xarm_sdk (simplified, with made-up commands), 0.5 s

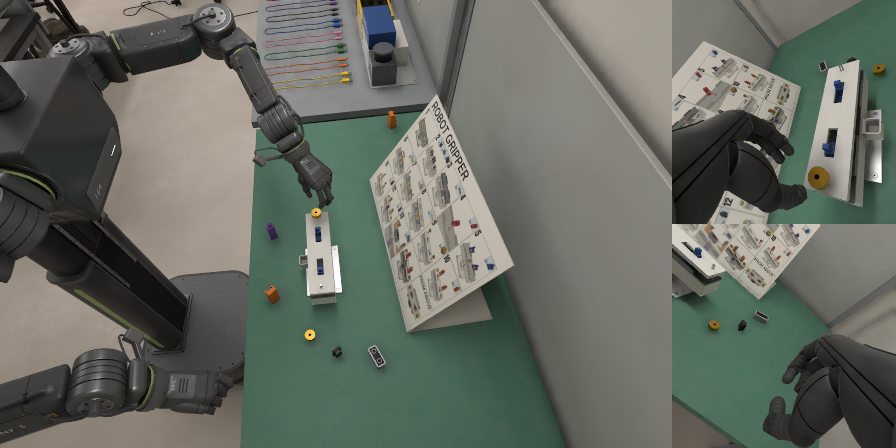R 359 -440 202, 0 0 -100, 100 1 0, 9, tips 15 24 91, 15 54 91, 5 37 62, -8 34 56, -18 33 50. L 557 -17 179, 0 -1 -100, -72 70 0, 31, tips 12 -18 105, 20 -61 106, 5 -61 106, -9 -33 55, -18 -33 49. Base. Camera 614 -592 912, -2 56 -83, 100 -7 -7
right.set_servo_cartesian([359.3, -440.3, 202.2, 179.9, -0.1, 90.6])
right.set_gripper_position(91)
right.move_thumb(15.0, 24.2, 90.7)
right.move_index(15.1, 54.0, 91.4)
right.move_middle(5.3, 36.7, 62.1)
right.move_ring(-8.0, 34.2, 55.5)
right.move_little(-18.1, 33.0, 50.0)
left.set_servo_cartesian([557.3, -16.7, 179.1, -179.8, -0.3, -134.2])
left.set_gripper_position(328)
left.move_thumb(12.1, -17.5, 104.8)
left.move_index(20.0, -61.2, 105.5)
left.move_middle(5.1, -61.3, 105.8)
left.move_ring(-8.6, -33.3, 55.0)
left.move_little(-18.1, -33.4, 49.0)
base.move(0.0, 0.0, 0.0)

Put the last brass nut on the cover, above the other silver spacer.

right.set_servo_cartesian([359.4, -440.6, 202.0, 180.0, -0.1, 90.6])
right.set_gripper_position(361)
right.move_thumb(15.0, 6.4, 103.5)
right.move_index(16.0, 75.6, 104.6)
right.move_middle(4.3, 50.1, 90.6)
right.move_ring(-8.0, 34.2, 55.6)
right.move_little(-17.8, 33.0, 49.5)
left.set_servo_cartesian([557.9, -16.3, 179.7, -179.9, -0.4, -134.1])
left.set_gripper_position(330)
left.move_thumb(12.3, -17.6, 104.8)
left.move_index(20.0, -61.3, 105.5)
left.move_middle(5.1, -61.3, 105.7)
left.move_ring(-8.6, -33.4, 55.4)
left.move_little(-17.9, -32.4, 50.2)
base.move(0.1, 0.0, 0.0)
